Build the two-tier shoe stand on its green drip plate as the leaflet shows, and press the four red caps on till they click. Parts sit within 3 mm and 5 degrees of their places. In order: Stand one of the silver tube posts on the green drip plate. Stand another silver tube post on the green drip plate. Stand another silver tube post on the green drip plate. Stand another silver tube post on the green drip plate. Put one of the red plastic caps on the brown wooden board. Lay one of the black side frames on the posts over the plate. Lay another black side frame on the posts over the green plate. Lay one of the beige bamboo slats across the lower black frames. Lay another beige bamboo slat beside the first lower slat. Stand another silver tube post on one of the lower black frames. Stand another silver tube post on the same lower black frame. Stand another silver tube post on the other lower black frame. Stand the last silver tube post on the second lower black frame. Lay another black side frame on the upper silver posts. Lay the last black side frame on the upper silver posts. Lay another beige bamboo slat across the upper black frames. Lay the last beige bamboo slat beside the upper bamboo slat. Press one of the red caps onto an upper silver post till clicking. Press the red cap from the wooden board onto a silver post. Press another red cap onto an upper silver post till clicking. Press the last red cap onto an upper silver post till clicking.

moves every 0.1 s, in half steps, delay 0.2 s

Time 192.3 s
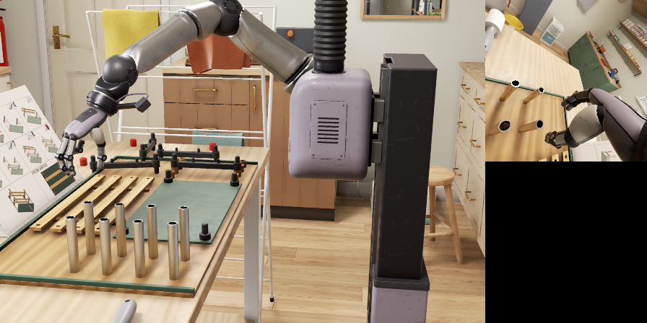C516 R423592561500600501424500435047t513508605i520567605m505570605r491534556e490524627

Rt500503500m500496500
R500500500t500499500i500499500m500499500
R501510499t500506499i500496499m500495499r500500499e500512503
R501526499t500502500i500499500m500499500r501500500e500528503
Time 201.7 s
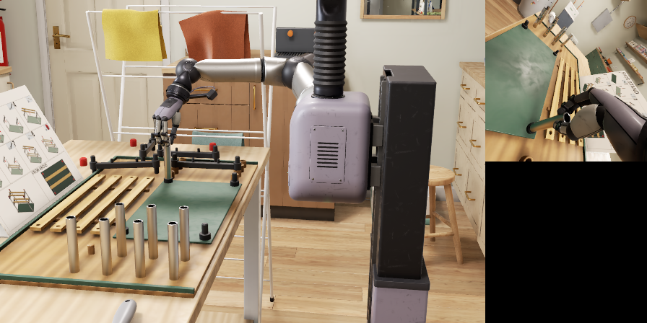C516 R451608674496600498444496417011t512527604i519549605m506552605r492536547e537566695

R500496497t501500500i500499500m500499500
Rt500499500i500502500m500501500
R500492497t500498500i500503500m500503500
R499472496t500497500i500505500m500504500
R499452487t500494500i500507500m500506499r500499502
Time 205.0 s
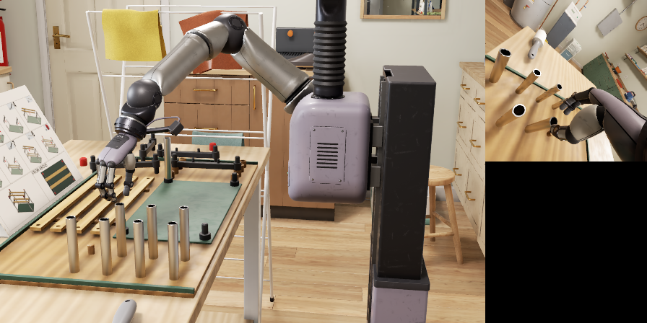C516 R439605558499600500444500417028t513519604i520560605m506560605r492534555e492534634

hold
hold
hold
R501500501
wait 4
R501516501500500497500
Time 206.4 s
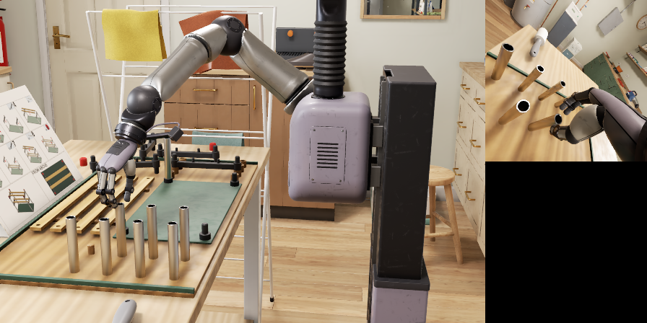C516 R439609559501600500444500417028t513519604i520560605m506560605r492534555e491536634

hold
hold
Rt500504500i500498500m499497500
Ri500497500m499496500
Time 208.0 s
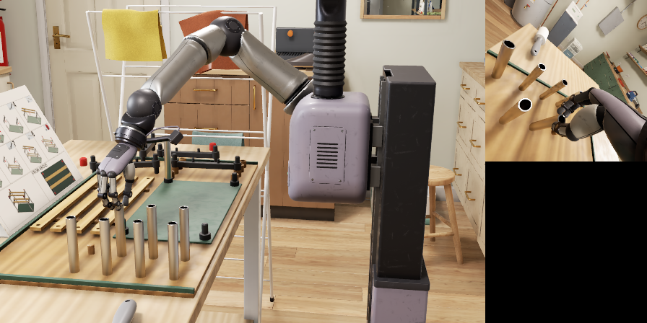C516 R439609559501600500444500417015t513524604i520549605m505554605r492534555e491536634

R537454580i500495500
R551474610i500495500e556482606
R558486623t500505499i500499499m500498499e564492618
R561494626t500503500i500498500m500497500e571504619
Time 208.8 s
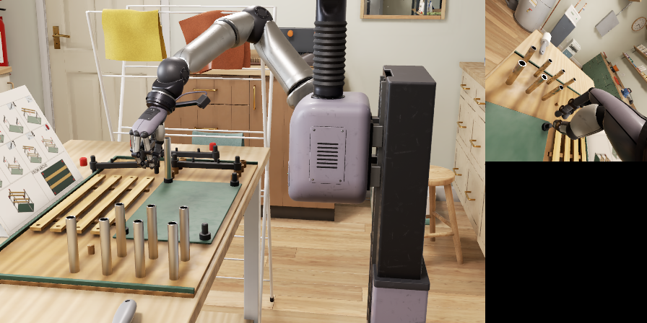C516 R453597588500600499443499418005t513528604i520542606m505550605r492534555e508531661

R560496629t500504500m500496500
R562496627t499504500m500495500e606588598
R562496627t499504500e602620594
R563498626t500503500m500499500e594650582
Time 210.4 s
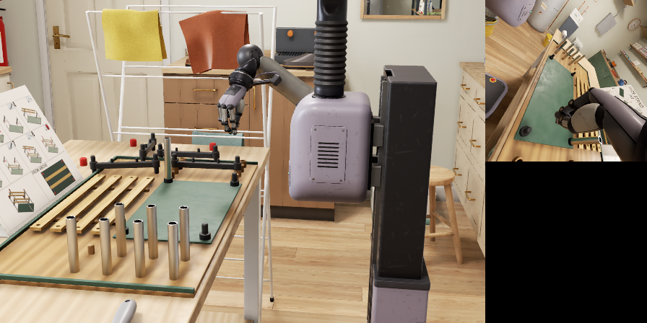C516 R495599667500600499444500417000t512536604i519541605m505541605r492534550e564598692

Rr500501499
Rr500501499
hold
Rr500501499
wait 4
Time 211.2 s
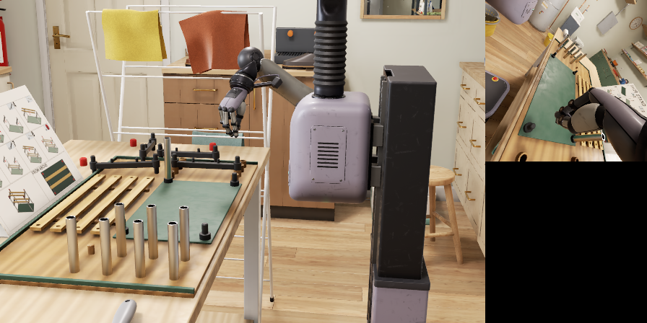C516 R495600668501600500444500417000t512536604i519541605m505541605r492536547e565599691

R497498497
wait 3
R486498472i499496498m500497498
R470498443t501503498i500502500m500502499r500500502
R452496411t501492500i502511501m501511500r500498505
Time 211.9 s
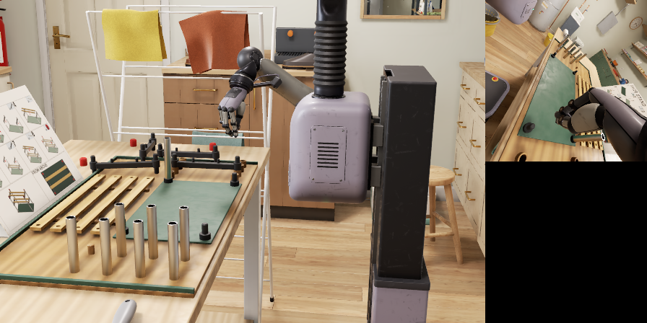C516 R495600667501600500444500417000t512536604i519541605m505541605r492536547e565599691

R441496394t501485501i502519502m500517501r500499506
R436494385t500484501i500516500m500515501
R436496380i499510499r500499504
R438496378r500499503
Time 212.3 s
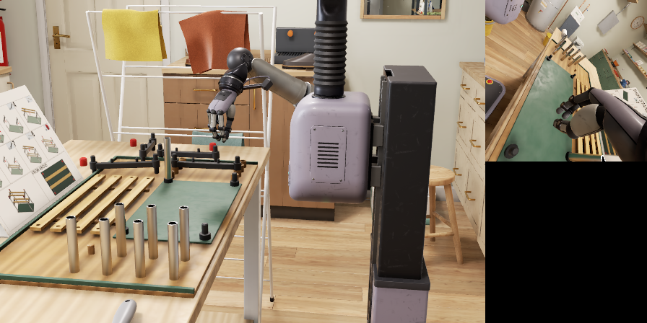C516 R487600654501600501444501417015t513526604i521553607m505554605r492535552e560592694

R438498378
R438500378
R438502375
R439502374
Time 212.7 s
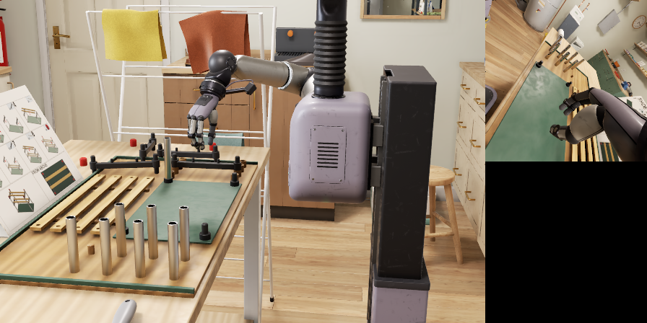C516 R476599634502600501444502417028t513519604i520559605m505560605r492534555e547573697

R439502374
R441502375e390418430
R441502375497500503500e392432420
R441502375e395444412
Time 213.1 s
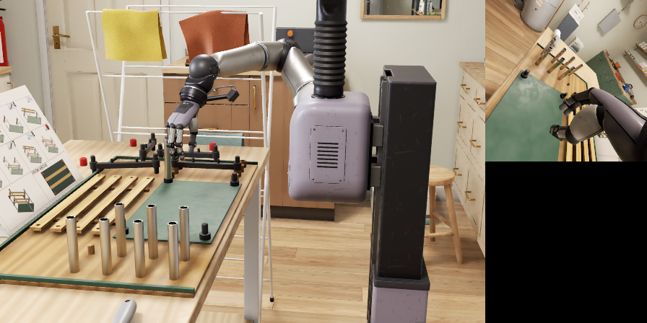C516 R466600614502600501444502417028t512519604i520560605m505560605r492534556e529554690

R439502374e400450402
R442504374e407462395
R442502374e414472391
R442502374e422484387
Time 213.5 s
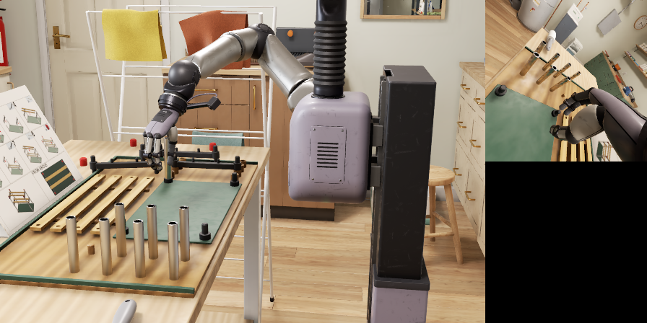C516 R456600593501600500444501417028t512519604i520560605m505560605r492534556e510543675

R441500375e426494386
R442504377e435504386
R446504384e443512393
R460516412e459516416
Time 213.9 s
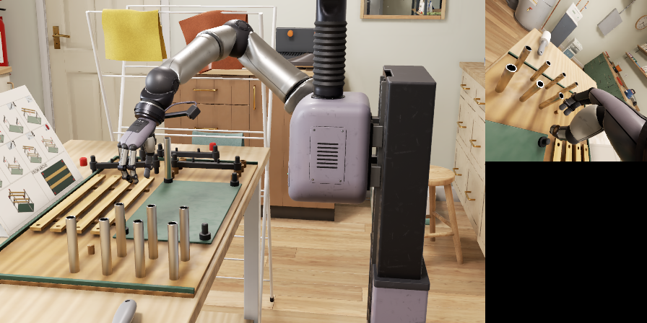C516 R446601573501600500444501417028t512519604i520560605m505560605r492534556e496539657

R474526442e471516445
R489522473e486510472
R496512490e493506490
hold
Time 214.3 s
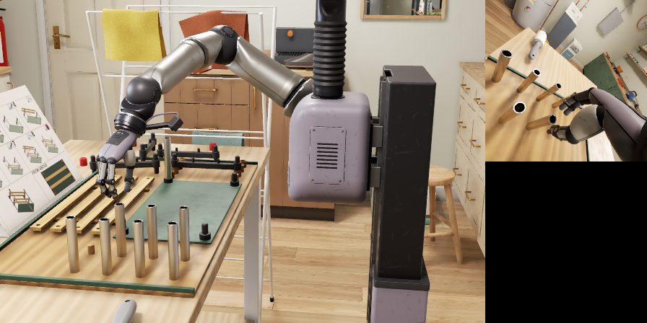C516 R439605558501600500444501417028t512519604i520560605m505560605r492534556e488542640

hold
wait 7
R503516500
R503530500
R503544500501502501500
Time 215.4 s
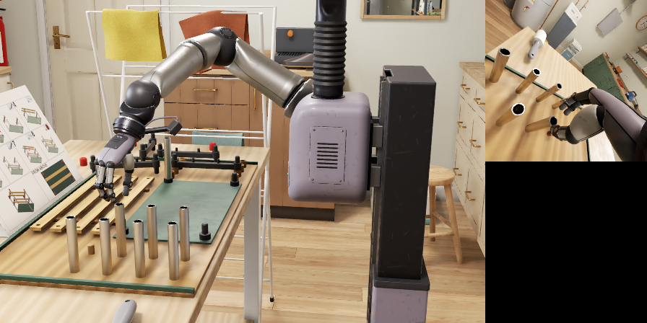C516 R439605558501600500444500417028t512519604i520560605m505560605r492534556e487542640

R503542500
R503530500
hold
hold
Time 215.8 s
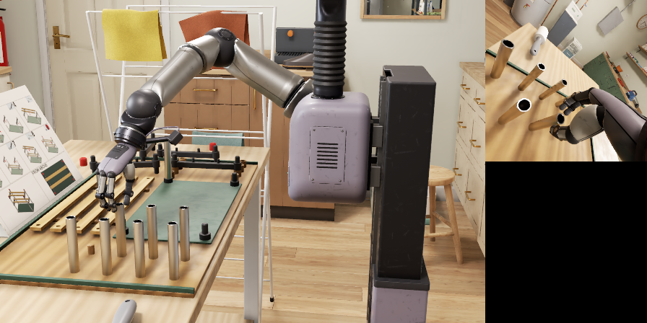C516 R439611558500600500443500418028t512519604i520560605m505560605r492534556e487543639

hold
hold
Rt500505500i500495500m500495500
hold
Rt500505500i500495500m500495500
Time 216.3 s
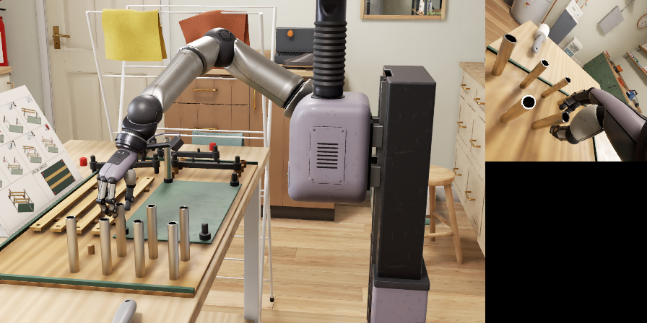C516 R439613559500600500443500418028t512519604i520559605m505559605r492534556e487543639

Rt500504500i500494500m500495500
Rt500504500i500495500m500495500
Rt500504500i500494500m500495500
Rt500501500i500497500m500499500
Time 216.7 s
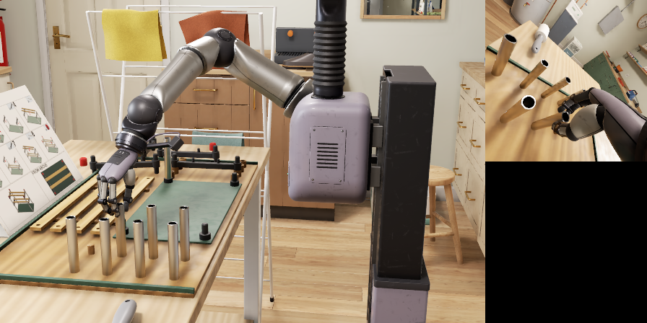C516 R439613559500600500443500418015t513525604i520552606m505553606r492534556e487543639

Rt500505499i500498499m500498499r500500499
Rt501510497i499496498m500496498r500500498
Rt501512496i499495498m500495497r500500497
R501486499
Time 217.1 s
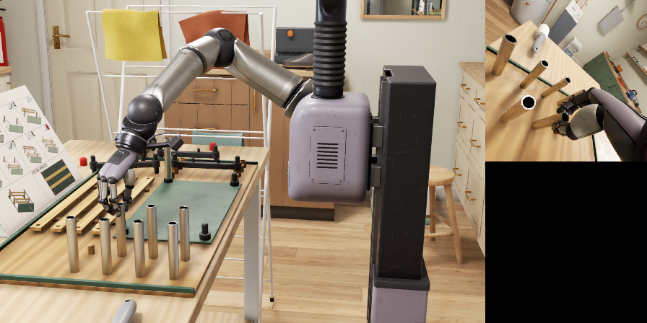C516 R439613559500600500443500418013t512525605i520550606m505551606r492534555e487543639

R501464499t501511497i499494498m500494498r500500498
R503438500r500500498
R503422503r500500498
R514426525e521484538
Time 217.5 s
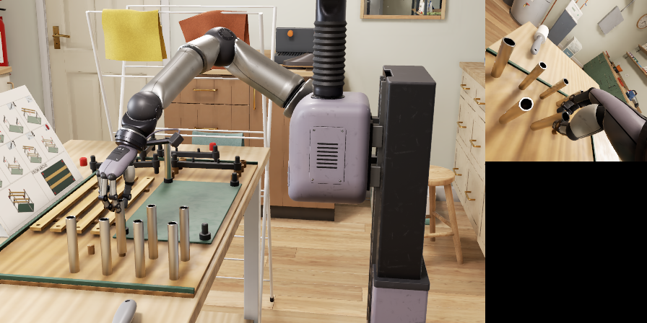C516 R439608559500600500443500418011t513526604i520550605m505551605r492534552e488542639

R530444559r500500498
R546466596
R557482619
R561490626r500501498
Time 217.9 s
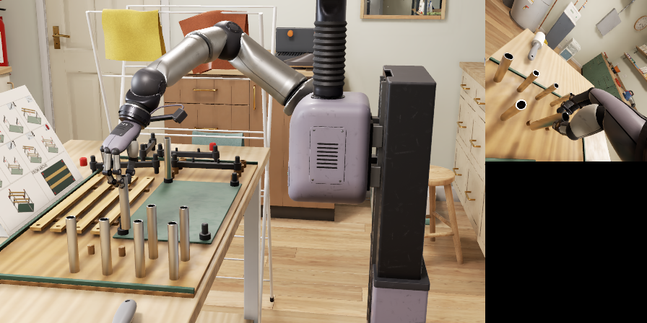C516 R443598566500600500443500418011t513526604i520550605m505551606r492534549e493538649

R562494627e578516621
R562496627e585530620
R563498629e592544616
R563498629r500501499e601552608
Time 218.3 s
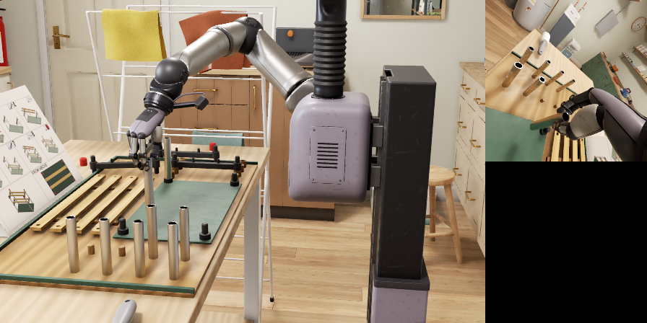C516 R452597585499600500443499418011t513526604i520550605m505551606r492535548e502538664

R563496629e607566600
R562496627e611578589
R562496627
R562496627
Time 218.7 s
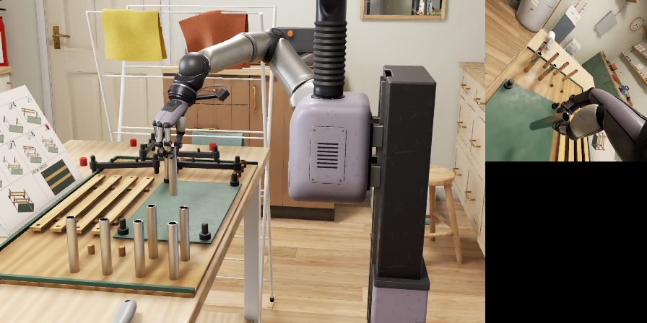C516 R464596610499600499443499418011t513526604i520550605m505551606r492536547e524550686

R563498626
R565498625
R568500625
R569502624
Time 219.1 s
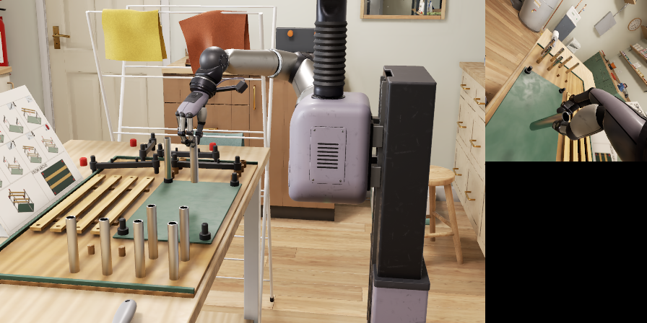C516 R473596629499600499443499418011t513526604i520550605m505551606r492536547e539563694

R572502624
R572504621
R572504618
R562512601
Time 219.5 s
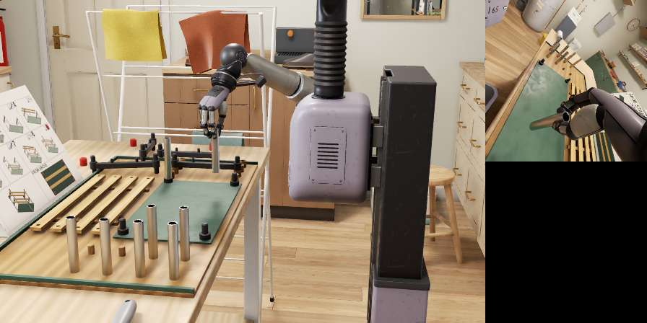C516 R485596650499600499443499418011t513526604i520550605m505551606r492536547e554584696

R546524572
R526528541
R511520517
hold
